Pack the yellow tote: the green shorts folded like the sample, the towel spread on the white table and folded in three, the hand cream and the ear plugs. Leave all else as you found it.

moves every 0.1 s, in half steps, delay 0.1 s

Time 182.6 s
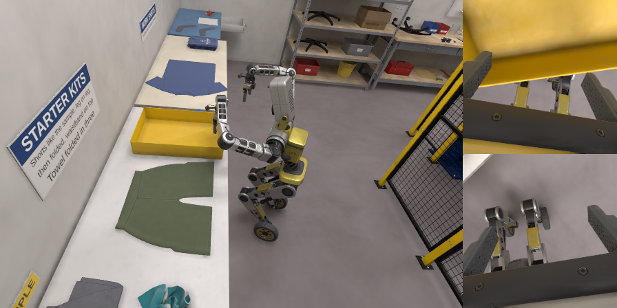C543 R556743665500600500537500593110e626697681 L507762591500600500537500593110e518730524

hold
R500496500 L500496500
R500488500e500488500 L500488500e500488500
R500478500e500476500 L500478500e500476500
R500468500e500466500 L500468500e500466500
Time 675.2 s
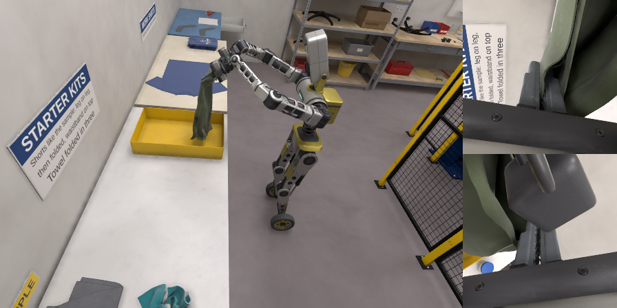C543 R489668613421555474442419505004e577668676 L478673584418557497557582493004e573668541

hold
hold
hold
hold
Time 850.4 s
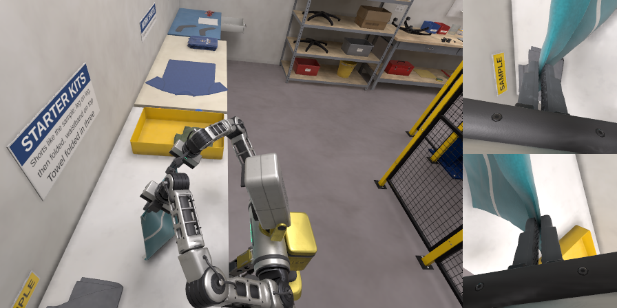C543 R458689430444582510419443514006e521674481 L446689379444582511581557486006e503668310

R444462503505478519500 L487464494503478518500
R442472502504482521500 L484472495502482520500
R443484501500488519500 L483480494502488520500
R445492502498492518500 L478490494501494517500
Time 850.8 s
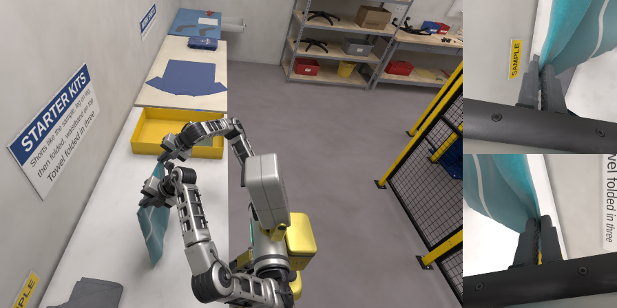C543 R446682430432574503426432503006e519676481 L443683378432573504573568498006e506665312

R444496499501496517500 L469496493500496516500
R444496496501496517500 L459498494500496516500e499500502
R443496493500496516500 L450498493500496516500e496502507
R443496493500498516500 L445496494501496514500e492508509
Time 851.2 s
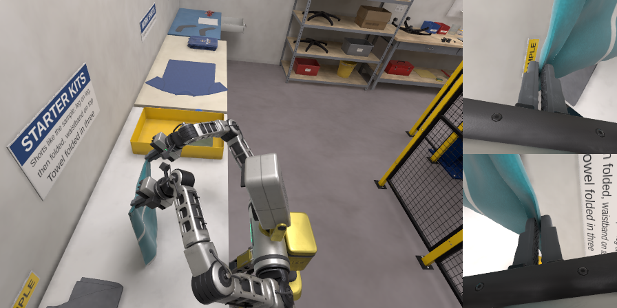C543 R434681429424565501435424500006e516678480 L435682376424565502565576500006e506666312

R443498493501498514500 L442498495502496513500e488512512
R446498493502496513500 L442498495502498513500
R449498495502498513500 L447498495499498513500
R451498496500498512495 L450498497500498512500
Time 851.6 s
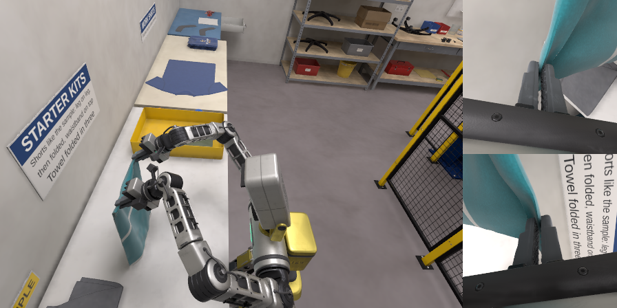C543 R422681428418558500442418499006e511679477 L423682375418558500558582501006e503669314

R454500498500498512500 L454500498501498510500
R456502499501498510500 L456502499501500510500
R458506500501500510500 L458506500501500510500
R458508500499500509500 L461508499501500510500
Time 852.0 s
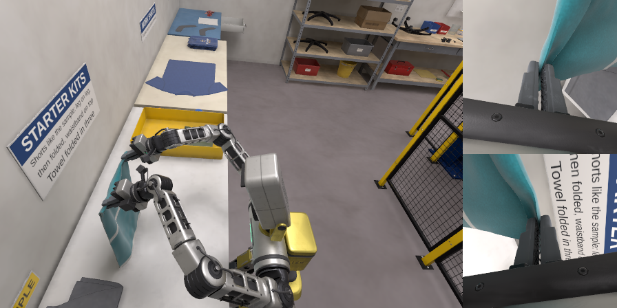C543 R412682427414552499448414498004e507681474 L413682374415552500552585502006e500672317

R461510499499500509500e487504490 L461510502499500509500
R462510500499500509500 L462510500499500509500
R466508502499500509500 L464510501500500507500
R468510502500500507500 L467510501500500507500
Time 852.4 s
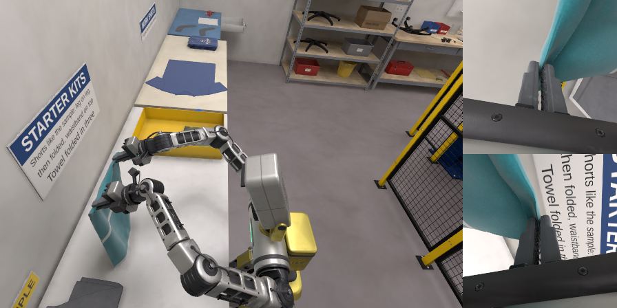C543 R404684427412547499453412499004e504682472 L405684374412547500547588502006e497675320

R481506500 L480506502
hold
hold
hold
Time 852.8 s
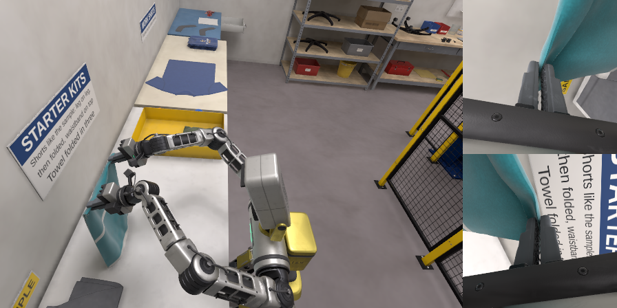C543 R401685427411545499455411499004e503683471 L402685375411545500545589501006e496677321

L498500499
hold
hold
hold
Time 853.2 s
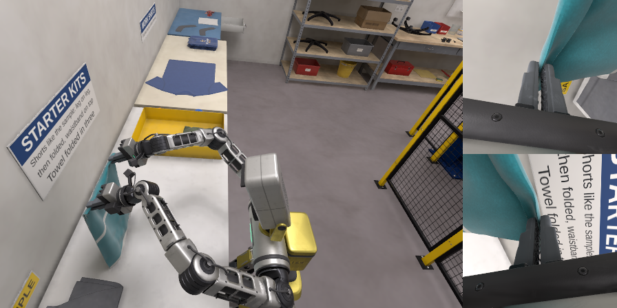C543 R401685427411545499455411499004e503683471 L402685374411545500545589502006e496677321

hold
hold
hold
hold
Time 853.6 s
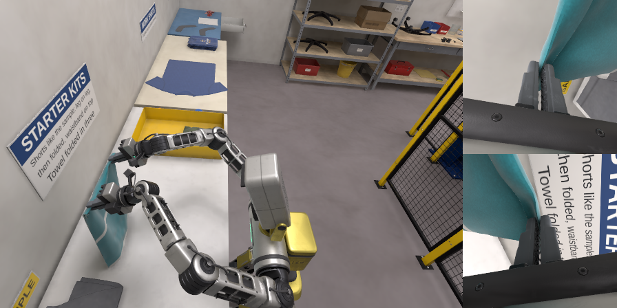C543 R401685427411545499455411499004e503683471 L402685374411545500545589502006e496677321

hold
hold
hold
hold
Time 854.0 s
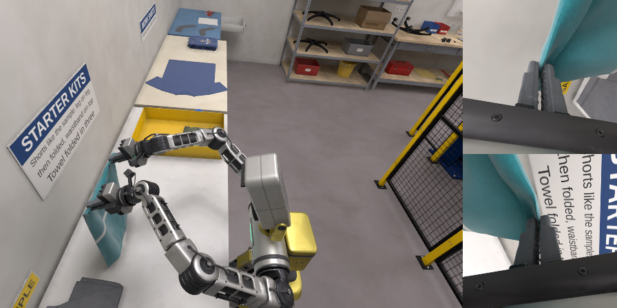C543 R401685427411545499455411499004e503683471 L402685374411545500545589502006e496677321

hold
hold
hold
hold
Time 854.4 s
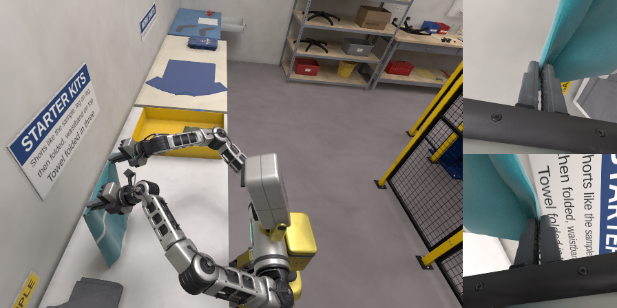C543 R401685427411545499455411499004e503683471 L402685374411545500545589502006e496677321

hold
hold
hold
hold
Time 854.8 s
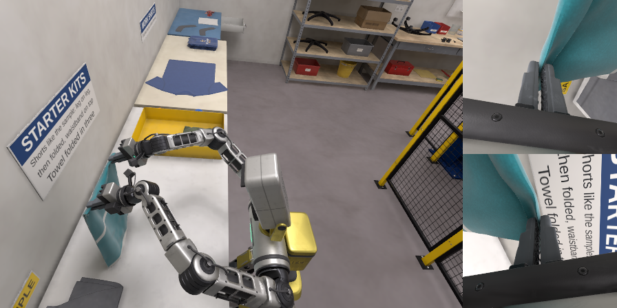C543 R401685427411545499455411499004e503683471 L402685374411545500545589502006e496677321

hold
hold
hold
hold
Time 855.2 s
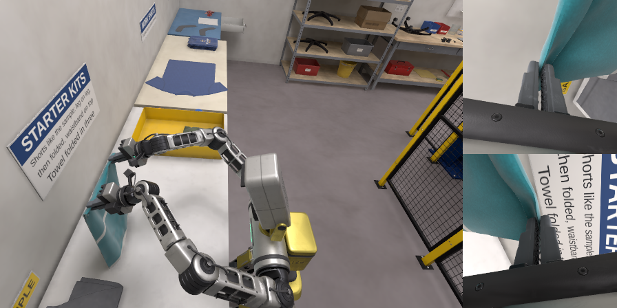C543 R401685427411545499455411499004e503683471 L402685374411545500545589502006e496677321

hold
hold
hold
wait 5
R512504500501500498500 L514504499499500497500e507490493
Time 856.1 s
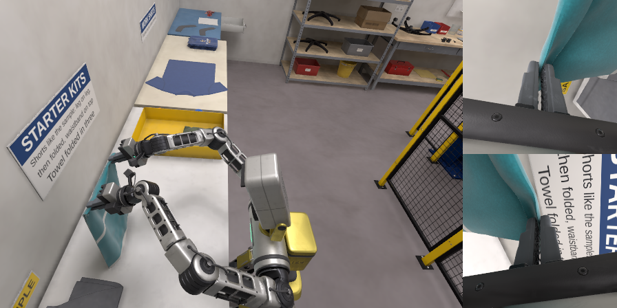C543 R401685427411545499455411499004e503683471 L402685374411545500545589502006e496677321

R526510500500500496500 L528508501500500493500e510486487
R536512499500500493500 L535510500501500491500
R538514500499500490500 L537514501501500491500
R539516501499500490500 L540514499499500490500
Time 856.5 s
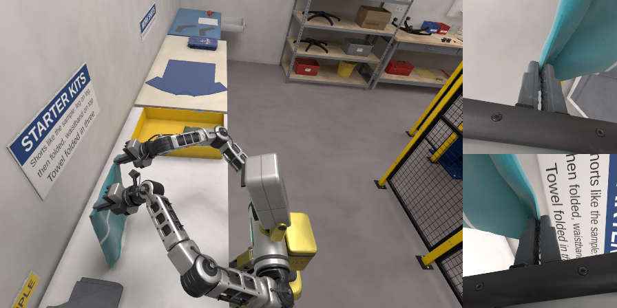C543 R408687427413550499450413499004e506683474 L409688375413550500550587502006e498674317

R542516500499500490500 L543514498499500490500
R547518500500500488500 L547516500500500488500
R548520499501500487500 L547520500499500486500
R549520500501500487500e518494513 L548520501499500486500
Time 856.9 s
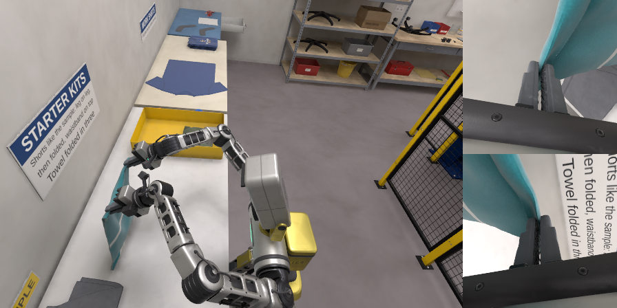C543 R418691428417557499444417499004e509684478 L419691375418557500557582501006e500673314

R550522498500500484500e519492511 L549522500499500486500
R554524500499500483500 L552522499500500484500e510488487
R555526498499500483500 L554522500500500484500
R557524499500500481500 L557524499499500483500
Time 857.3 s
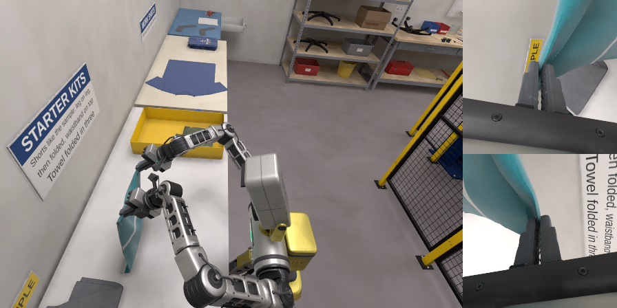C543 R429696428424565499435424499004e513683482 L430696375425566500566575502006e501671310

R557526499500500481500 L558526501500500481500
R558528501501500479500 L558528501501500479500
R559528499501500479500 L559528499499500478500
R559528499499500478500 L559530499499500478500
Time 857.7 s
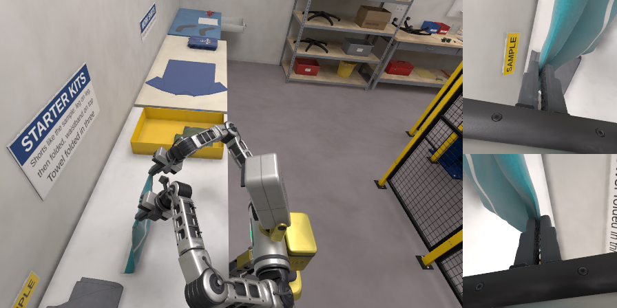C543 R442702428434575500425434498004e516684485 L442702375435576500576565502006e502671308

R561530500499500478500 L561530500499500478500e504496493
R560532502500500477500 L558530501499500478500e506496494
R558530501501500479500e514500508 L557530499501500479500
R555532498501500479500e512500507 L557534499501498479500
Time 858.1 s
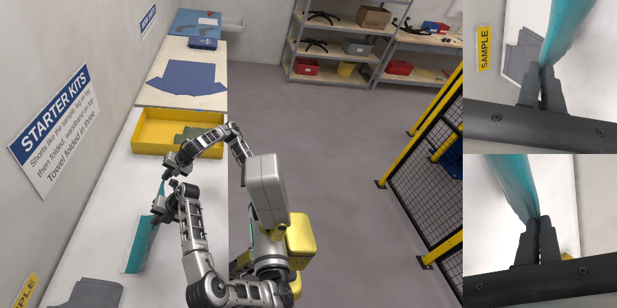C543 R454708428446584500416446498004e519685487 L455708375447585500585553502006e503670306

R555532498499500478500e509504508 L555534498498500480500
R552532499499500478500e508506510 L554534500498500480500
R551534501500500481500 L551532501500500481500
R549534500500500481500 L549532500502500482500
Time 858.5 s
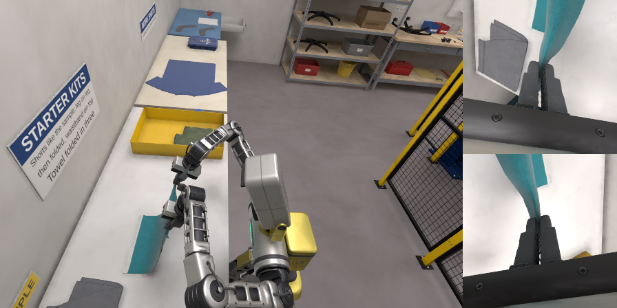C543 R466715428459591500409459498004e521686489 L467715375459591500591541502006e502671305

R548534499500500481500 L547534500502500482500
R543534498500500484500 L543534498499500483500
R542534500500500484500 L542534500499500483500
R539532501500500484500 L539532501499500486500
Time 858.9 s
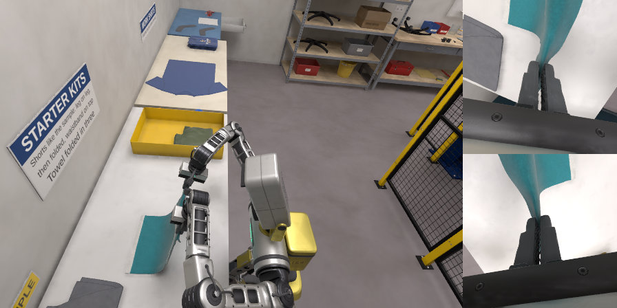C543 R475723428470595500405470498004e522688491 L476722375471596500596529502006e500674304

R538530500499500486500 L538530500499500486500
R535528500499500486500 L533528499501500487500
R532528501499500486500 L532528501501500487500
R529526499500500488500 L531528500500500488500e497506501
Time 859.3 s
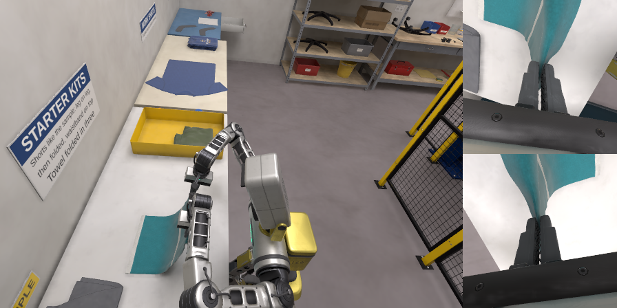C543 R483729428480598500402480498004e523691493 L484729375481598501598519502006e499677303

R524524499499500490500e505502503 L526524500499500490500
R516514500500500493500 L514514499499500495495
L504504500
hold
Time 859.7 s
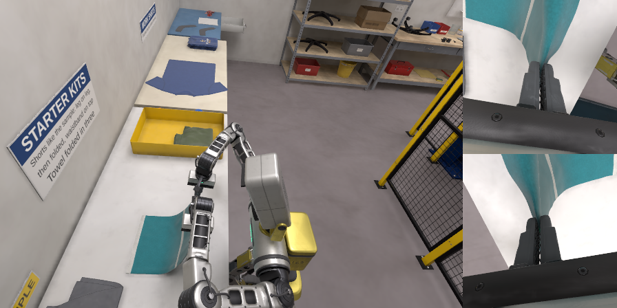C543 R486732428484599500401484498004e524691493 L487732375485599500599515502004e498677303

L500498500501500498500
hold
L500500500
hold
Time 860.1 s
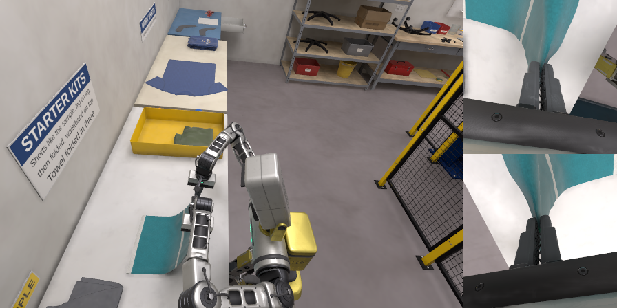C543 R486732428484599500401484498004e524691493 L487732375485599500599515502004e498677303

hold
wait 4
R513500498500500493500 L512500500500500496500
R526502500500500488500 L526502500499500490500
R533502499499500486500 L533504499498500487500
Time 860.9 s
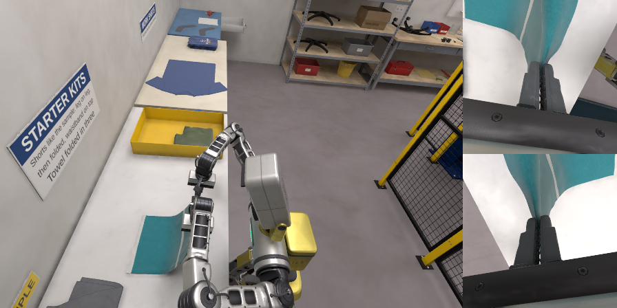C543 R488732428487599500401487498004e524691493 L489732376487599500599513502004e498678303

R535504500499500486500 L535506500499500486500
R535510500500500484500 L535510500499500486500
R538516500500500481500 L538516500499500483500
R538524500500500481500 L537524501500500481500
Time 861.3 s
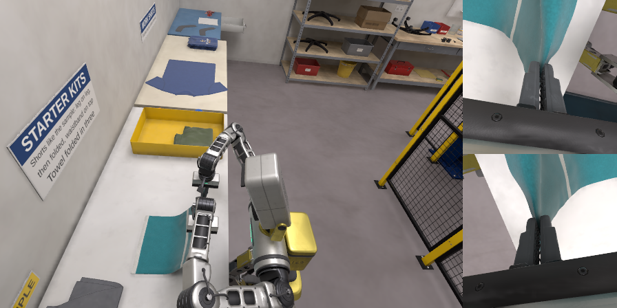C543 R496734428498600500400498498004e524692494 L496734376497600500600503502004e497679304

R533530499500500484500 L532530501502500482500
R528536501499500486500 L529536499500500484500
R525538501499500486500 L524538499499500486500e490518501
R521542501499500486500 L522542499498500487500
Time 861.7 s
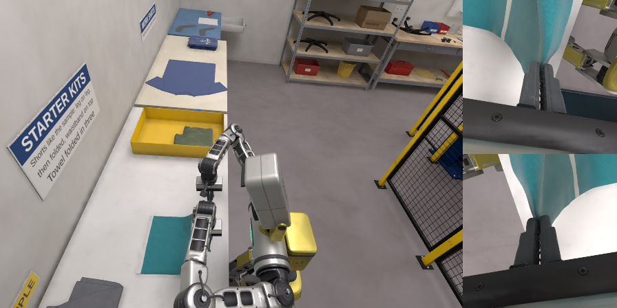C543 R502741428509600500400509498004e524696495 L503741376509600500600491502004e494684304

R517544499501500487500 L517544499500500488500
R512544500500500488500e496510500 L512544500501500487500
R507542500499500490500 L507542500500500488500
R504538500499500490500 L504538500501500491500
